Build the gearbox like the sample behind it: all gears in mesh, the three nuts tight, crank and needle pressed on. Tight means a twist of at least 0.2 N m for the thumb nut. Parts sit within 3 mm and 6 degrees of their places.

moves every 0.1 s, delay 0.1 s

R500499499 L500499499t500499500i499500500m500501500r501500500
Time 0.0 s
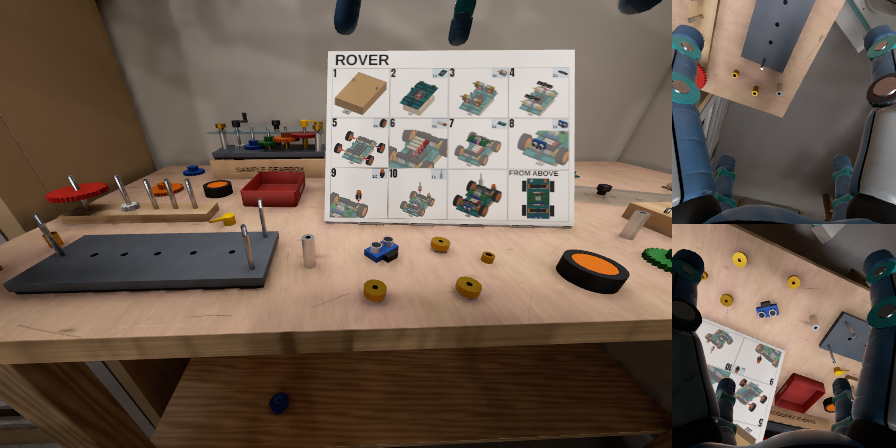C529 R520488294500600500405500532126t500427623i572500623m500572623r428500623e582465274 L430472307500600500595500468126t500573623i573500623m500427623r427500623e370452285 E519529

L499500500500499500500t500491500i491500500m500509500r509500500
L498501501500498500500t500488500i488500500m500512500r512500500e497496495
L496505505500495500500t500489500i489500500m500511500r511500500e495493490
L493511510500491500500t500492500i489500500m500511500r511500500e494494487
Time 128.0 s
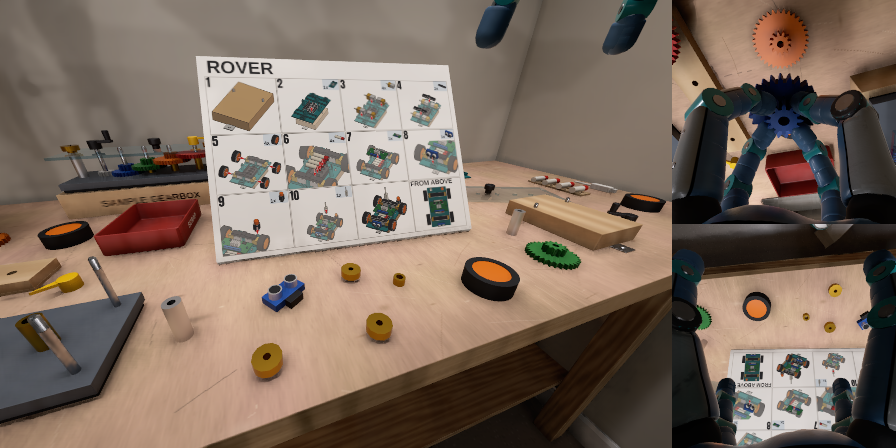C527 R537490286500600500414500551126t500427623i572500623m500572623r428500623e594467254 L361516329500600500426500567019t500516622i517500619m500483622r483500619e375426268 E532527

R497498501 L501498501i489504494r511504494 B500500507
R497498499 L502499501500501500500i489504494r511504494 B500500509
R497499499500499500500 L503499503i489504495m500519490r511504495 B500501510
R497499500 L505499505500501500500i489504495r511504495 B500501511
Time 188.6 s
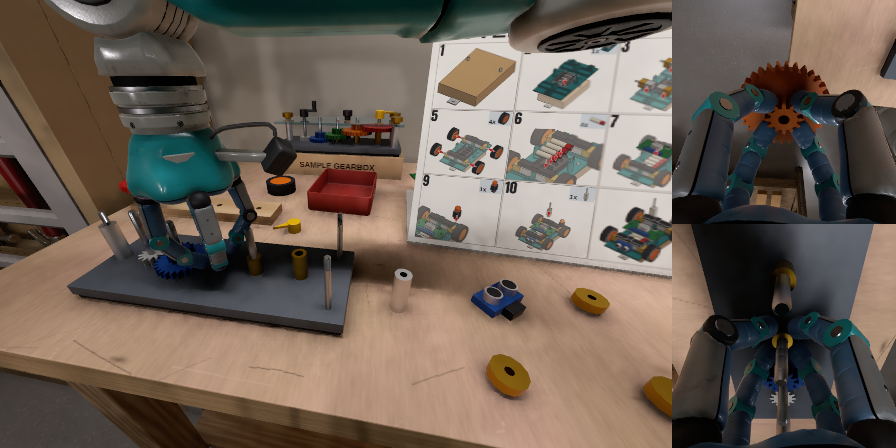C531 R468541301500600500419500441015t500484623i514500623m500513623r485500624e540484298 L397511303500600500574500567019t500516623i516500623m500484623r484500623e359467242 E495531

Rt500501500 Lt501489494i484498492m506519490r515497492
Rt500499500 Lt501489494i484498492m506518490r515497492
Lt501489495i484498492m506518490r515497492
R500495500 Lt501489495i484498492m506519490r515497492
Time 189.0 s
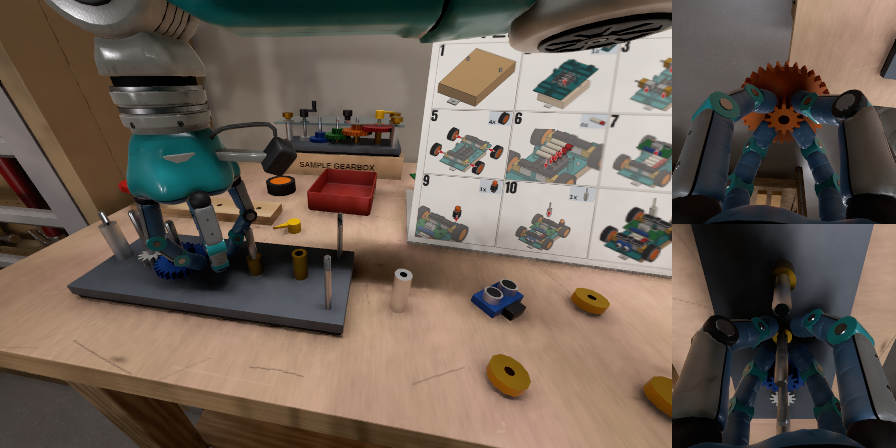C531 R468541301500600500419500441018t500485623i516500623m500516623r483500624e540484298 L397511303500600500574500567019t500516623i516500623m500484623r484500623e359467242 E495531

R500491500 Lt501489495i484498492m506519490r515497492
R500486499e500490502 Lt501489495i484498492m506519490r515497493
R500482498 Lt501489494i484498492m506518490r515497492
R500479499 Lt501489494i484498492m506518490r515497492
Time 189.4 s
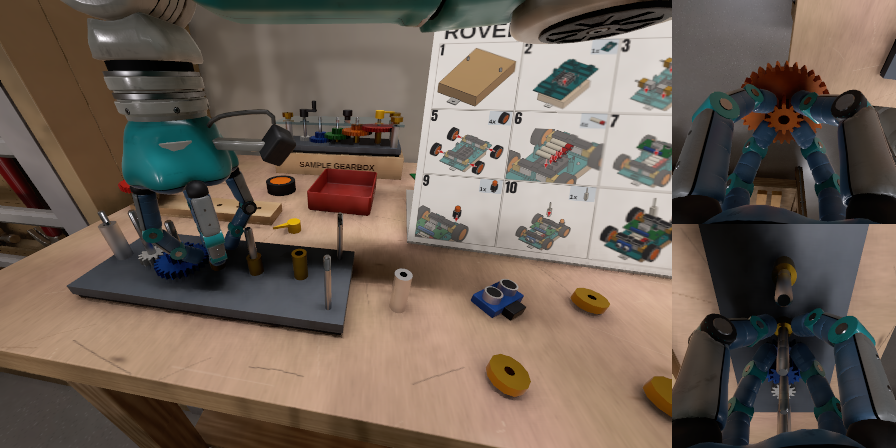C531 R468538301500600500419500441019t500483623i516500623m500516623r483500624e540481298 L397511303500600500574500567019t500516623i516500623m500484623r484500623e359467242 E495531

R501477499 Lt501489494i484498492m506519489r515497492
R501478500 Lt501489495i484498492m506519490r515497492
R500479500 Lt501489495i484498492m506518490r515497492
R499483500 Lt501489495i484498492m506518490r515497492
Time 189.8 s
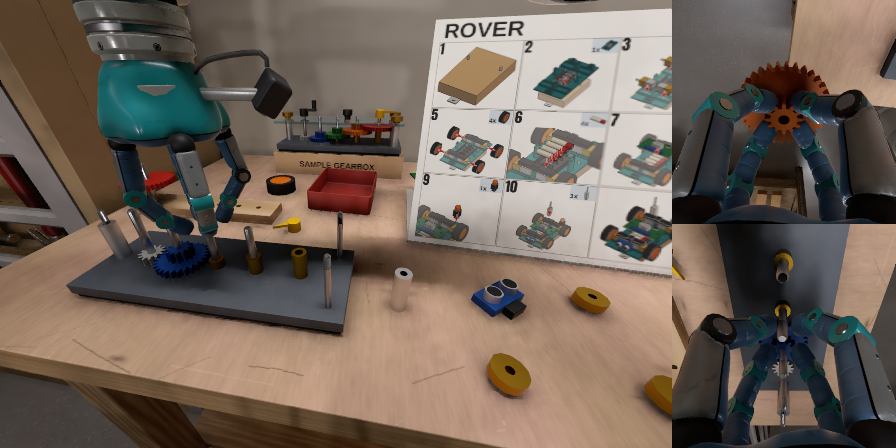C531 R468529301500600500419500441019t500483623i516500623m500516623r483500624e541476299 L397511303500600500574500567019t500516623i516500623m500484623r484500623e359467242 E495531

R500488499 Lt501489494i484498492m506519490r515497492
Lt501489495i484498492m506519490r515497493
R500497499 Lt501489494i484498492m506518490r515497492
Lt501489494i484498492m506518490r515497492
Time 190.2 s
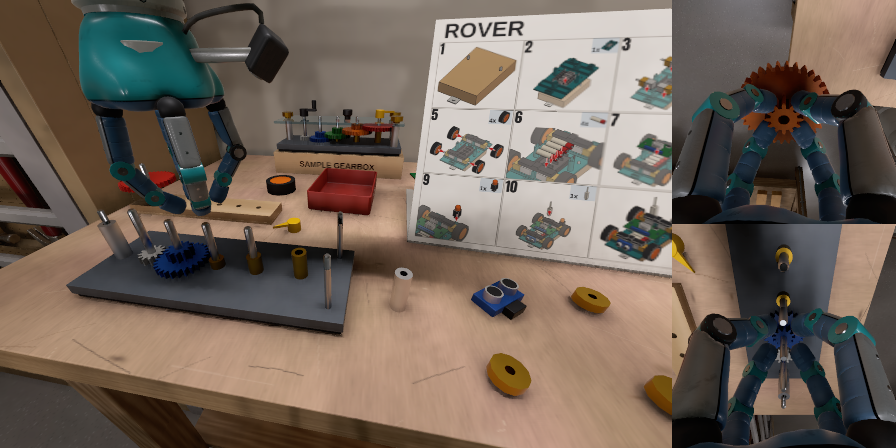C531 R468524301500600500419500441019t500483623i516500623m500516623r483500624e541474299 L397511303500600500574500567019t500516623i516500623m500484623r484500623e359467242 E495531

Lt501489495i484498492m506519490r515497492
Rt500497501i503500500m500503500r498500500 Lt501489495i484498492m506519490r515497492
R502498499500501500500t500489501i511500500m500511500r489500500 Lt501489495i484498492m506519490r515497492
R505497499t500487500i513500500m500513500r487500500 Lt501489494i484498492m506518490r515497492
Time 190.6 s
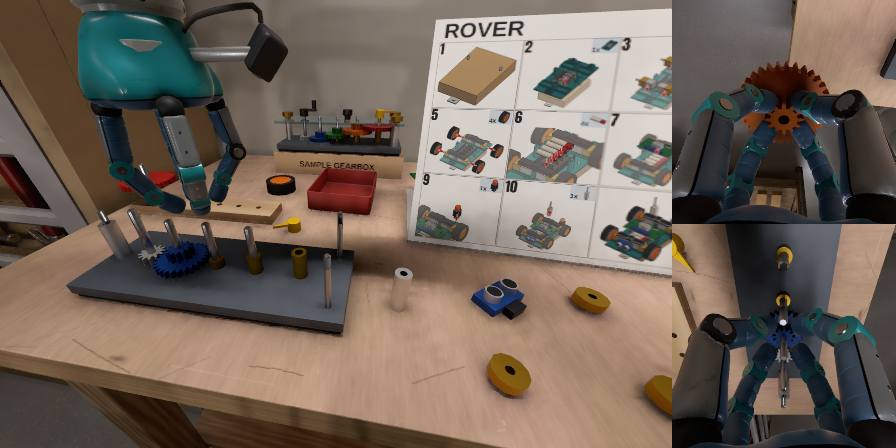C531 R468524301500600500419500441020t500483623i517500623m500517623r483500624e540474299 L397511303500600500574500567019t500516623i516500623m500484623r484500623e359467242 E495531

R512495498500503500500 Lt501489494i484498492m506518490r515497492
R519494496500505500500 Lt501489494i484498492m506519490r515497492
R528492495500506500500t500499500 Lt501489495i484498492m506519490r515497492
R534490496500507500500 Lt501489495i484498492m506518490r515497492
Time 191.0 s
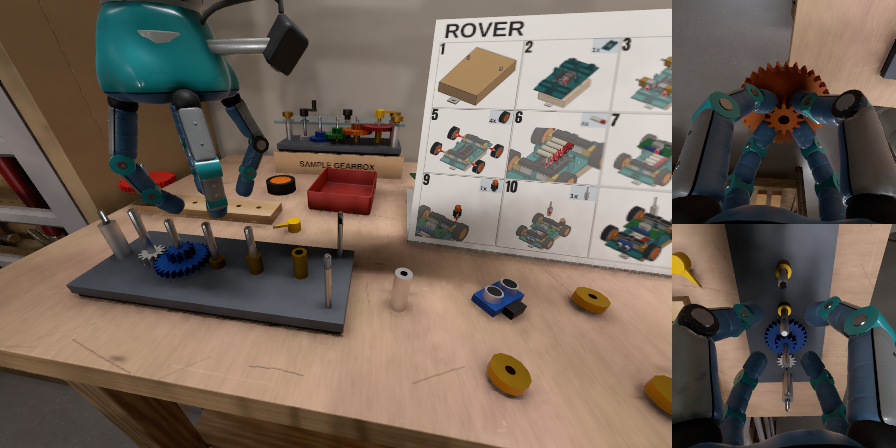C531 R473523301500600500416500445045t500470623i529500623m500529623r471500624e545474301 L397511303500600500574500567019t500516623i516500623m500484623r484500623e359467242 E495531

R536489497500508500500 Lt501489495i484498492m506518490r515497492
R536490497499509500500 Lt501489495i484498492m506519490r515497493
R538491496500510500500e537495505 Lt501489494i484498492m506519489r515497492
R539492496500511499500 Lt501489494i484498492m506519490r515497492
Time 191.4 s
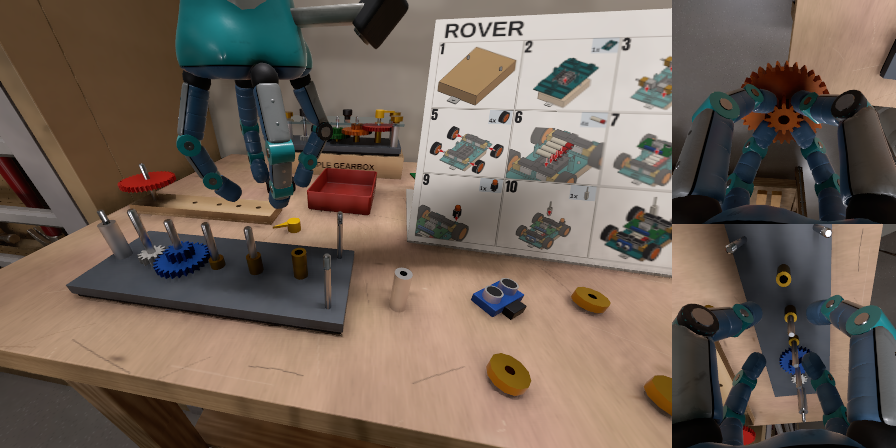C531 R488519299500600500410500455046t500470623i530500623m500530623r470500624e560474304 L397511303500600500574500567019t500516623i516500623m500484623r484500623e359467242 E495531

R540493497500511499500 Lt501489494i484498492m506518490r515497492
R539494498499511500500 Lt501489495i484498492m506518490r515497492
R539495498499512500500 Lt501489495i484498492m506519490r515497492
R539495498500512500500 Lt501489495i484498492m506519490r515497492
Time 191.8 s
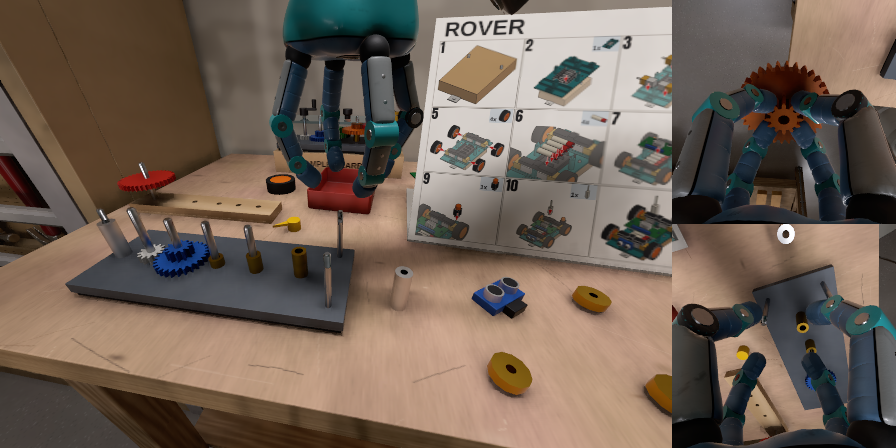C531 R504516297500600500404500471046t500470623i530500623m500530623r470500624e576471303 L396510303500600500574500567019t500516623i516500623m500484623r484500623e358466242 E495531

R539496499500512499500 Lt501489495i484498492m506519490r515497493
R540496500500511499500 Lt501489494i484498492m506518490r515497492
R542496499500511500500 Lt501489494i484498492m506518490r515497492
R542495497500512500500 Lt501489494i484498492m506519490r515497492
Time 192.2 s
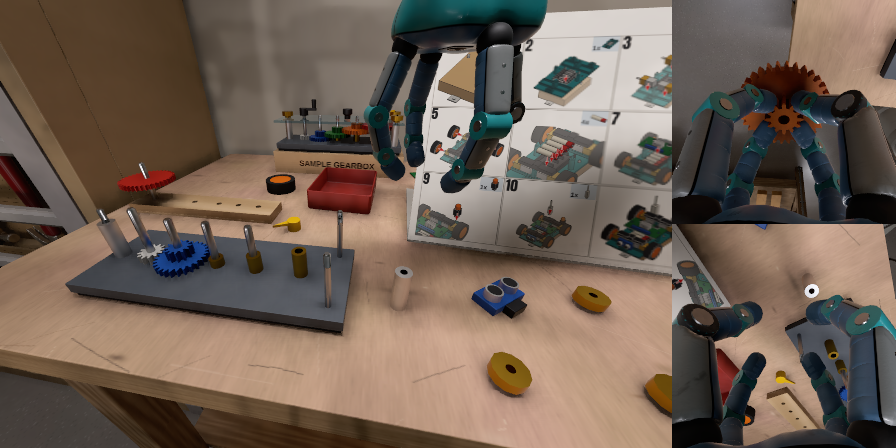C531 R523515298500600500401500489046t500470623i530500623m500530623r470500624e594472301 L397511303500600500574500567019t500516623i516500623m500484623r484500623e359467242 E495531

R541495497500512500500 Lt501489495i484498492m506519490r515497492
R539495498500512499500 Lt501489495i484498492m506518490r515497492
R538496497500512499500 Lt501489495i484498492m506518490r515497492
R537497497500512500500 Lt501489495i484498492m506519490r515497493
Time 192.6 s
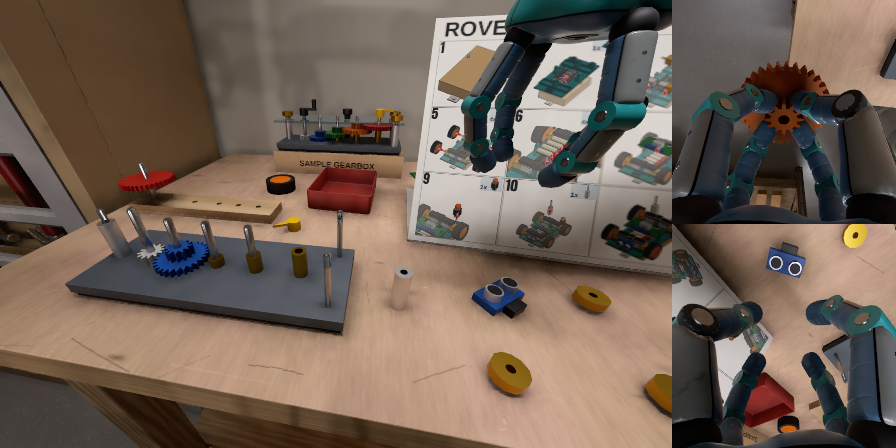C531 R541514297500600500400500507046t500470623i530500623m500530623r470500624e612470293 L397511303500600500574500567019t500516623i516500623m500484623r484500623e359467242 E495531

R537499496500512500500 Lt501489495i484498492m506519490r515497493
R538500494499511500500 Lt501489494i484498492m506519490r515497492
R538499493500511500500 Lt501489494i484498492m506519490r515497492
R538498493500512500500 Lt501489494i484498492m506518490r515497492
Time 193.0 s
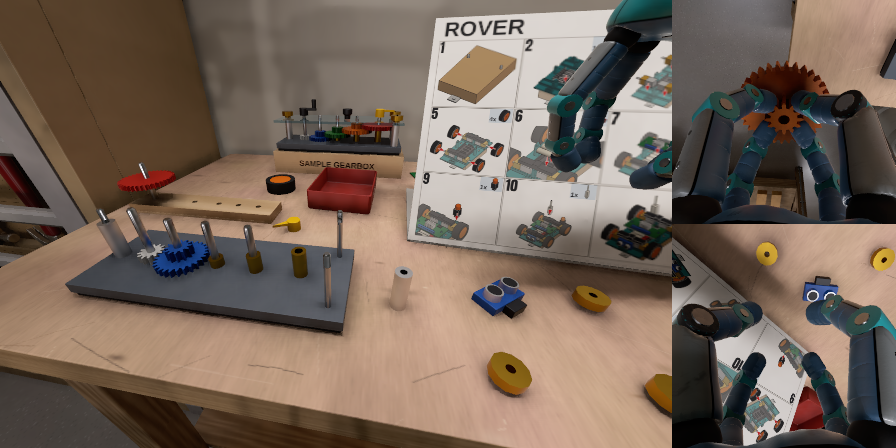C531 R557514296500600500403500525046t500470623i530500623m500530623r470500624e628467280 L397511303500600500574500567019t500516623i516500623m500484623r484500623e359467242 E495531

R538498492500512500500 Lt501489495i484498492m506518490r515497492
R539498492500512499500 Lt501489495i484498492m506519490r515497492
R539498492500512499500 Lt501489495i484498492m506519490r515497492
R538497493500512500500 Lt501489495i484498492m506519490r515497493
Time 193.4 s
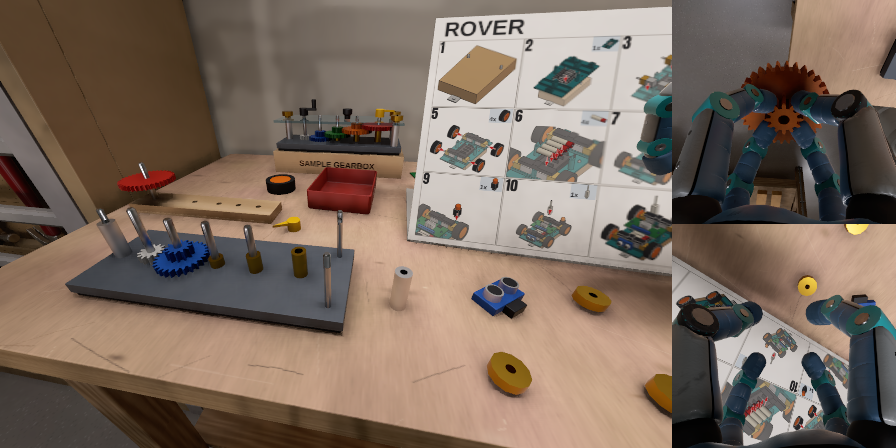C531 R574514293500600500409500542046t500470623i530500623m500530623r470500624e640461262 L397511303500600500574500567019t500516623i516500623m500484623r484500623e359467242 E495531

R538500492500511500500 Lt501489494i484498492m506518490r515497492
R537503490500510500500 Lt501489494i484498492m506518490r515497492
R536504488500510500500 Lt501489494i484498492m506519490r515497492
R535503487500509500500 Lt501489495i484498492m506519490r515497492
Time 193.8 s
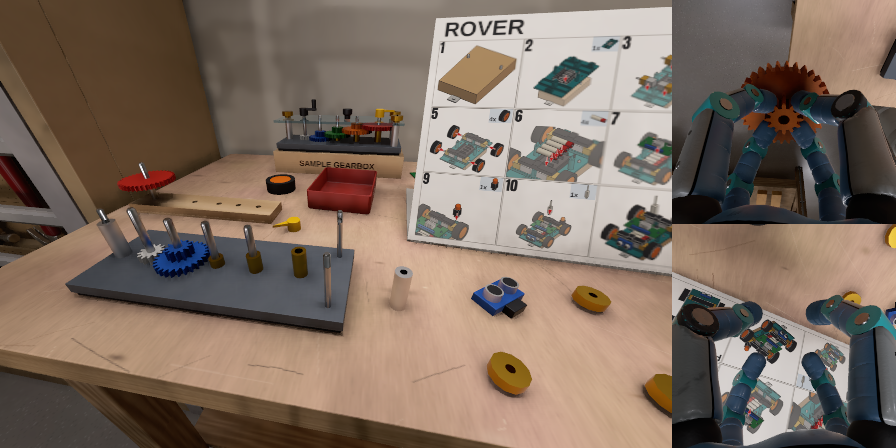C531 R591515289500600500418500557046t500470623i530500623m500530623r470500624e645450242 L397511303500600500574500567019t500516623i516500623m500484623r484500623e359467242 E495531

R534503486500508500500 Lt501489495i484498492m506519490r515497492
R534504486500508500500 Lt501489495i484498492m506518490r515497492
R533504485500508500500 Lt501489494i484498492m506518490r515497492
R533505482500508499500 Lt501489494i484498492m506519490r515497492
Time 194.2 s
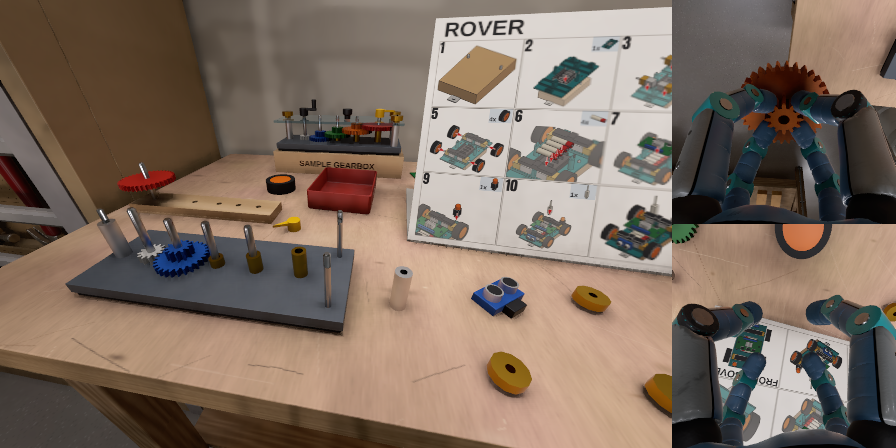C531 R606517284500600500426500567046t500470623i530500623m500530623r470500624e642439225 L397511303500600500574500567019t500516623i516500623m500484623r484500623e359467242 E495531

R534505482500508499500 Lt501489495i484498492m506519490r515497493
R535504484500509500500 Lt501489495i484498492m506518490r515497492
R532505485500508500500e494492484 Lt501489495i484498492m506518490r515497492
R529506485500507500500 Lt501489495i484498492m506519490r515497493
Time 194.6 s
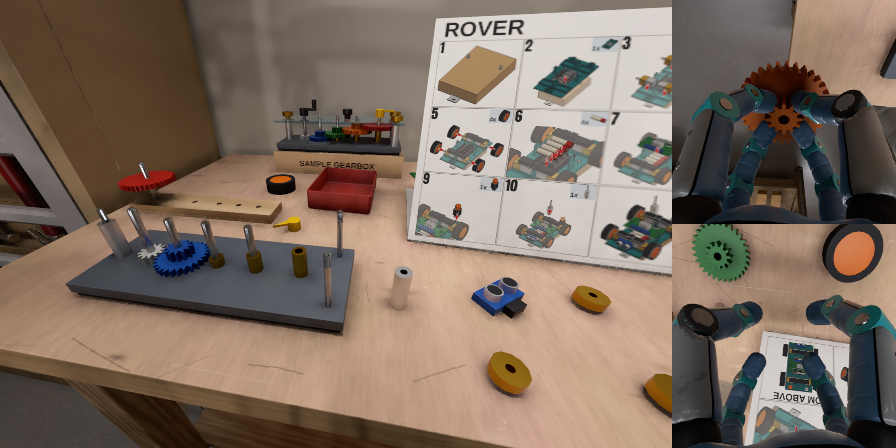C531 R621520277500600500435500576046t500470623i530500623m500530623r470500624e637431215 L397511303500600500574500567019t500516623i516500623m500484623r484500623e359467242 E495531

R525508486500505500500 Lt501489495i484498492m506519490r515497493
R521511487500503499500 Lt501489494i484498492m506519490r515497492
R517513489 Lt501489494i484498492m506519490r515497492
R514514491500501500500 Lt501489494i484498492m506518490r515497492
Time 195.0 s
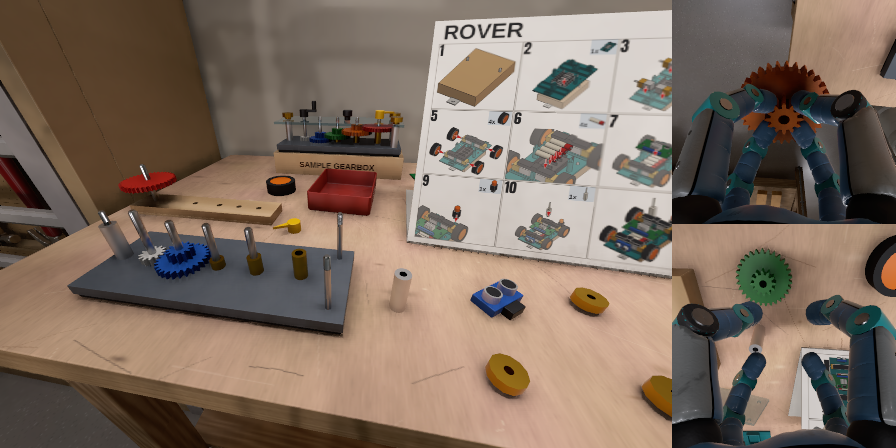C531 R632525271500600500441500581046t500470623i530500623m500530623r470500624e635430211 L397511303500600500574500567019t500516623i516500623m500484623r484500623e359467242 E495531

R511512493 Lt501489494i484498492m506518490r515497492
R508510494 Lt501489495i484498492m506518490r515496492
R506507496 Lt501489495i484498492m506519490r515496492
R504504497 Lt501489495i484498492m506519490r515496492
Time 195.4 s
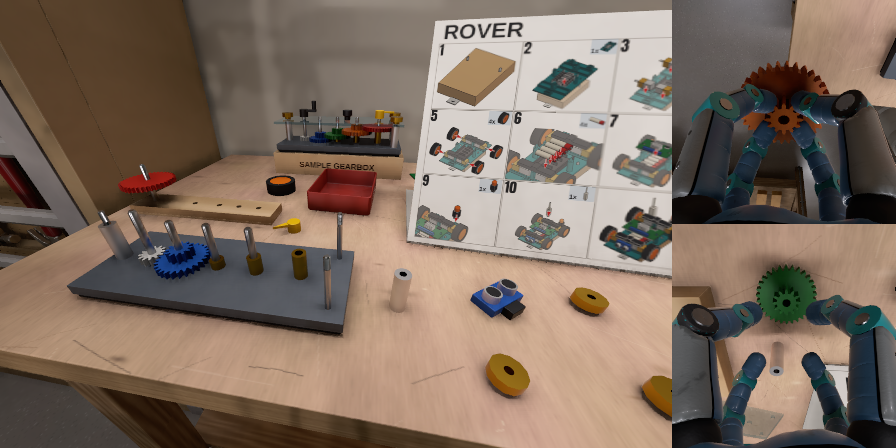C531 R637531267500600500442500581046t500470623i530500623m500530623r470500624e636430212 L397511303500600500574500567019t500516623i516500623m500484623r484500623e359467242 E495531

Lt501489494i484498492m506519490r515496492
R500499499 Lt501489494i484498492m506518490r515496492
Lt501489494i484498492m506518490r515496492
Lt501489495i484498492m506518490r515496492
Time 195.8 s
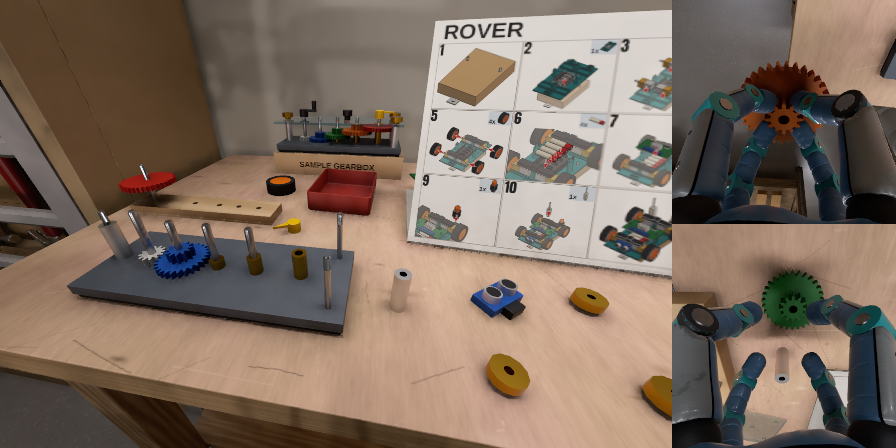C531 R638532267500600500442500581046t500470623i530500623m500530623r470500624e636431212 L397511303500600500574500567019t500516623i516500623m500484623r484500623e359467242 E495531

Lt501489495i484498492m506519490r515496492
R500500499 Lt501489495i484498492m506519490r515496492
R499501499 Lt501489495i484498492m506519490r515496493
R497505499 Lt501489494i484498492m506518490r515496492
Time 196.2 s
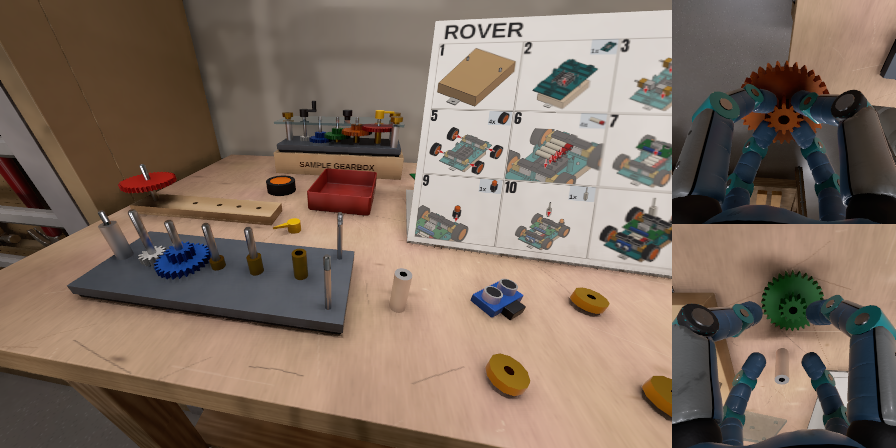C531 R638533267500600500442500581046t500470623i530500623m500530623r470500624e636431212 L397511303500600500574500567019t500516623i516500623m500484623r484500623e359467242 E495531

R497508499500499500500 Lt501489494i484498492m506518490r515496492
R497510499 Lt501489494i484498492m506519490r515496492
R496512499500499500500 Lt501489495i484498492m506519490r515496492
R496512499 Lt501489495i484498492m506518490r515496492
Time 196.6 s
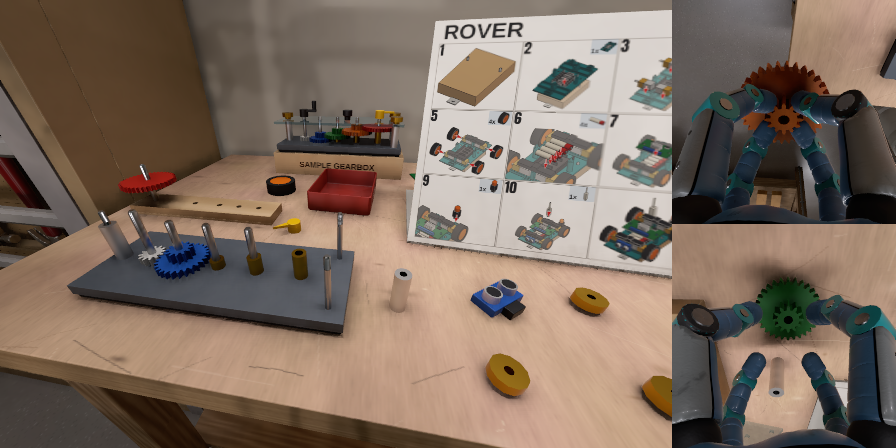C531 R637537266500600500441500581046t500470623i530500623m500530623r470500624e637432214 L397511303500600500574500567019t500516623i516500623m500484623r484500623e359467242 E495531

R497510499 Lt501489495i484498492m506518490r515496492
R498509499 Lt501489495i484498492m506519490r515496493
R499508500 Lt501489495i484498492m506519490r515496493
R500507500 Lt501489494i484498492m506518490r515496492
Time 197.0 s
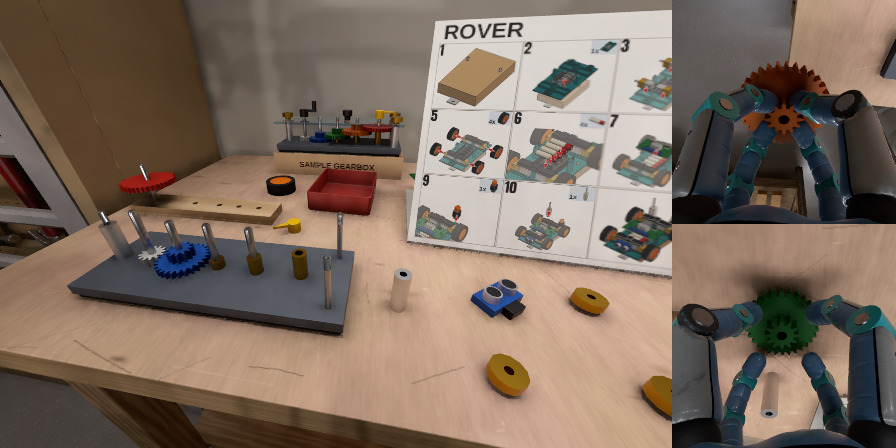C531 R635542266500600500440500580046t500470623i530500623m500530623r470500624e639434217 L397511303500600500574500567019t500516623i516500623m500484623r484500623e359467242 E495531

R500505500 Lt501489494i484498492m506518490r515496492
R500502500 Lt501489494i484498492m506519490r515496492
R500500500 Lt501489495i484498492m506519490r515496492
Lt501489495i484498492m506518490r515496492
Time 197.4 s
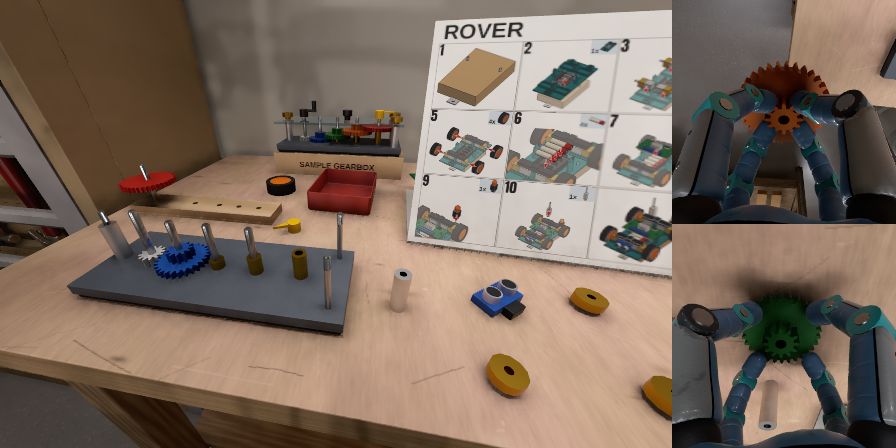C531 R635544266500600500440500580046t500470623i530500623m500530623r470500624e640436219 L397511303500600500574500567019t500516623i516500623m500484623r484500623e359467242 E495531

R500499499 Lt501489495i484498492m506518490r515496492
Lt501489494i484498492m506518490r515496492
Lt501489494i484498492m506519490r515496492
Rt500503500i497500500m500497500r504500500 Lt501489494i484498492m506519490r515496492
Rt500505500i495500500m500494500r506500500 Lt501489495i484498492m506518490r515496492
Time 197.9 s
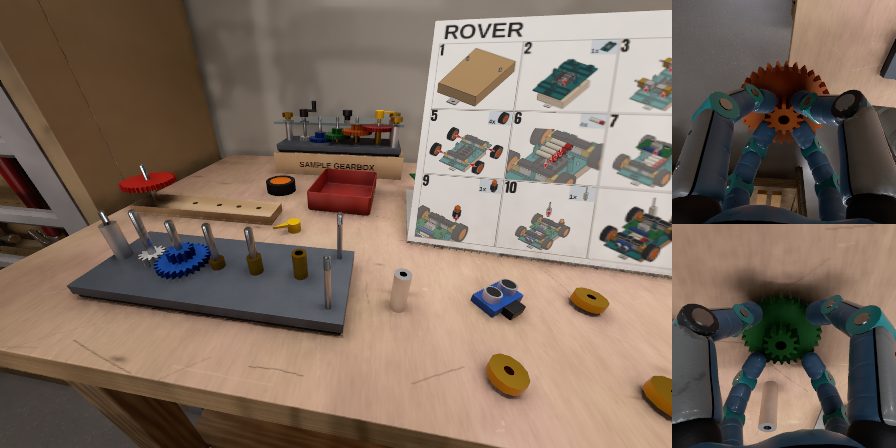C531 R635545266500600500440500580046t500470623i530500623m500530623r470500624e640436219 L397511303500600500574500567019t500516623i516500623m500484623r484500623e359467242 E495531

Rt500505500i495500500r506500500 Lt501489495i484498492m506518490r515496492
Rt500505500i495500500m500494500r506500500 Lt501490495i484498492m506518490r515496492
Rt500505500i495500500m500494500r506500500 Lt501489495i484498492m506519490r515496493
Rt500505500i495500500m500494500r506500500 Lt501489495i484498492m506519490r515496493
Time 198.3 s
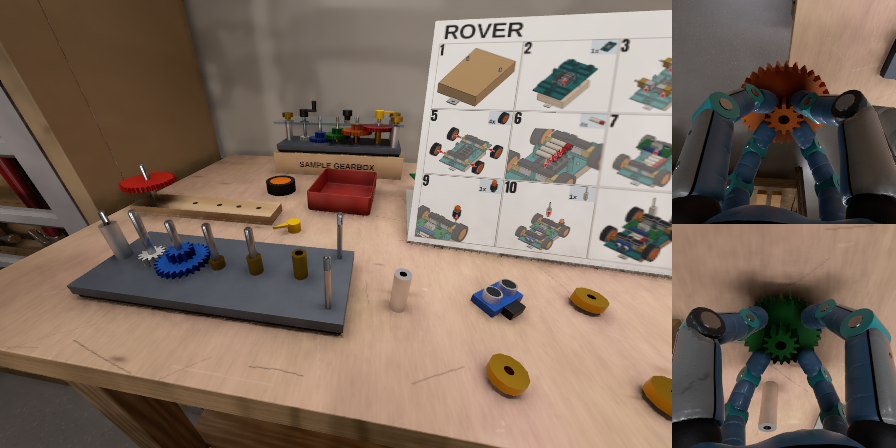C531 R635545266500600500440500580034t500476623i525500623m500524623r476500624e640436219 L397511303500600500574500567019t500516623i516500623m500484623r484500623e359467242 E495531

Rt500505500i495500500m500494500r507500500 Lt501489494i484498492m506518490r515496492
Rt500505500i495500500m500494500r507500499 Lt501489494i484498492m506518490r515496492
Rt500505500i494500500m500494500r507500499 Lt501489494i484498492m506519490r515496492
Rt500500499i494500500m500499499r502500499 Lt501490495i484498492m506518490r515496492
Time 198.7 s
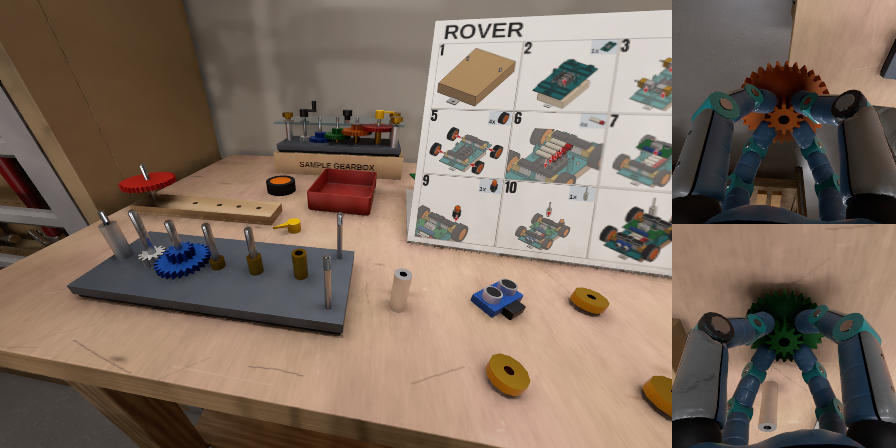C531 R635545266500600500440500580023t500482624i519500623m500518624r482500624e640436219 L397511303500600500574500567019t500516623i516500623m500484623r484500623e359467242 E495531

Rt500506497i492500496m500490495r510500495 Lt501490495i484498492m506518490r515496492
R500499500t500513493i483500490m500481489r520500489 Lt501489495i484498492m506518490r515496492
Rt500518490i476500484m500474484r527500483 Lt501489495i484498492m506519490r515496492
Ri477500486r526500484 Lt501489495i484498492m506519490r515496493
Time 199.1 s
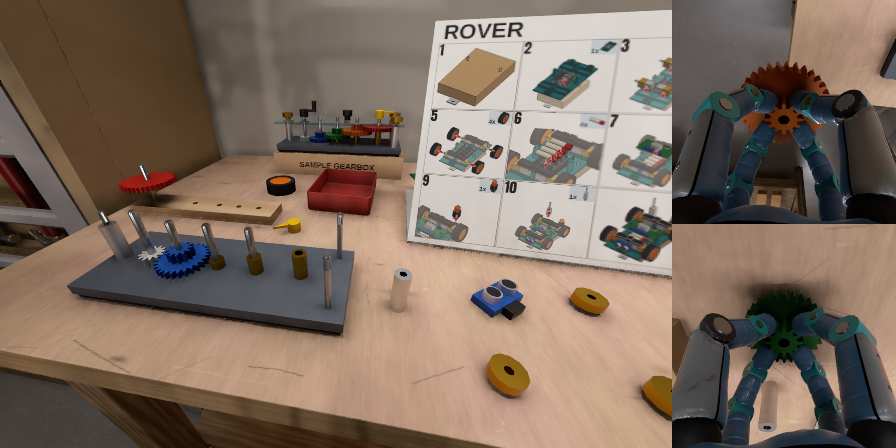C531 R635545266500600500440500580020t500483623i517500623m500517623r483500623e640436219 L397511303500600500574500567019t500516623i516500623m500484623r484500623e359467242 E495531

Rt500516491 Lt501489494i484498492m506518490r515496492
Rm500476486r525500485 Lt501489494i484498492m506518490r515496492
Lt501489494i484498492m506518490r515496492
Lt501490495i484498492m506518490r515496492
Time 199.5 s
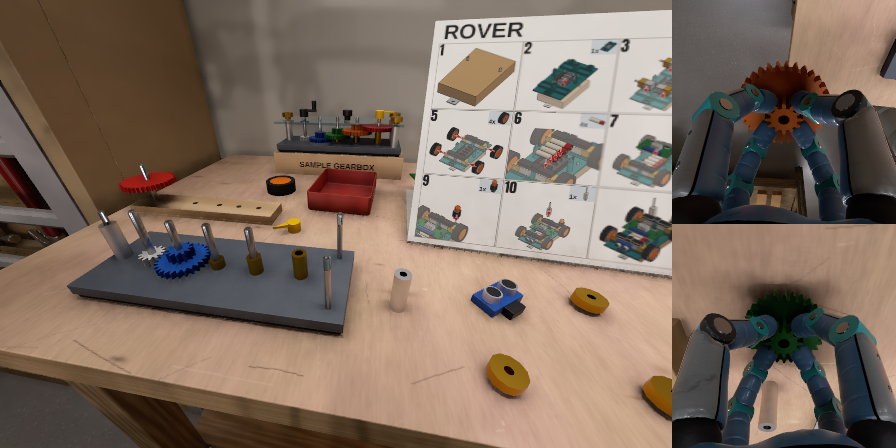C531 R635545266500600500440500580019t500484622i516500622m500516623r484500623e640436220 L397511303500600500574500567019t500516623i516500623m500484623r484500623e359467242 E495531

Lt501490495i484498492m506518490r515496492
Lt501490495i484498492m506519490r515496492
R500496500 Lt501490495i484498492m506519490r515496492
R500494500 Lt501490495i484498492m506518490r515496492
R500491500 Lt501490495i484498492m506518490r515496492
R499488500 Lt501490495i484498492m506518490r515496492
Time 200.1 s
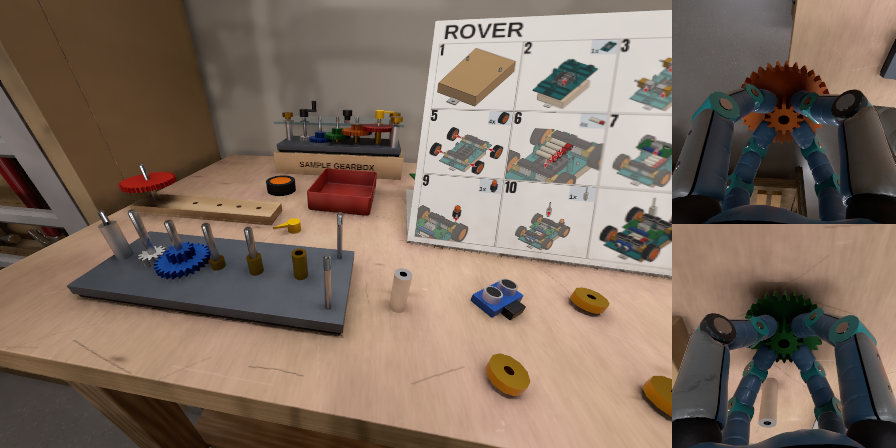C531 R635543266500600500440500580019t500484622i516500622m500516623r484500623e640435219 L397511303500600500574500567019t500516623i516500623m500484623r484500623e359467242 E495531

R498483500 Lt501490495i484498492m506519490r514496492
R497478501 Lt501490495i484498492m506519490r514496492
R496473502500499500500 Lt501490495i484498492m506518490r515496493
R494469503 Lt501490495i484498492m506518491r514496493
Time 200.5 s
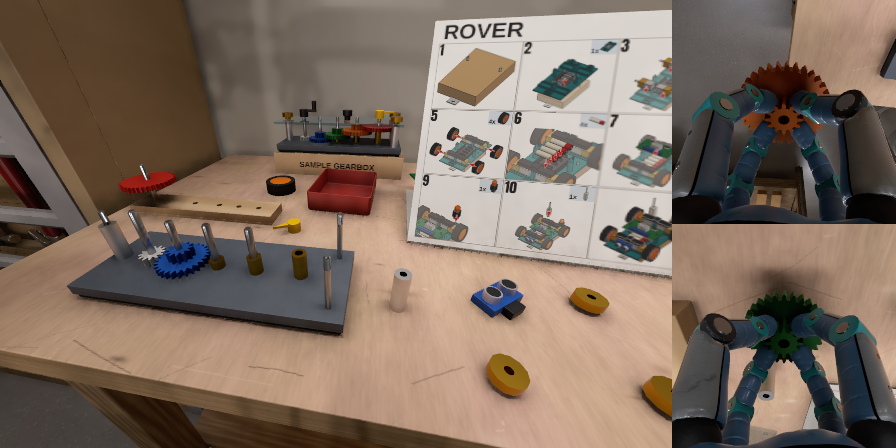C531 R634536267500600500440500580019t500484622i516500622m500516623r484500623e638432216 L397511303500600500574500567019t500516623i516500623m500484623r484500622e359467242 E495531

R490470505500499500500 Lt501490495i484498492m506518490r514496493
R486475506500497500500 Lt501490495i484498492m506518490r515496493
R479481510500495500500m499476486 Lt501490495i484498492m506519490r515496493
R472485513500494500500m499476486 Lt501490495i484498492m506519490r515496493
